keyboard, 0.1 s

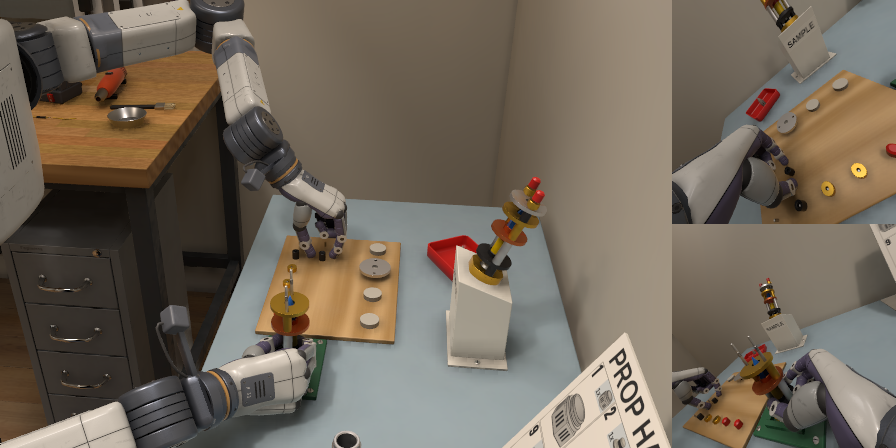R -57 611 744, 15 36 92, 99 -12 -12, 7, tips 22 31 124, 17 63 125, 6 43 72, -10 40 64, -21 39 58. L -19 631 1012, 2 100 0, -99 2 11, 10, tips 15 -29 125, 15 -65 125, 7 -43 74, -10 -40 66, -21 -39 60. Base. Camera 1475, 0 50 87, 100 -1 0

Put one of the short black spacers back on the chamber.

L> x8
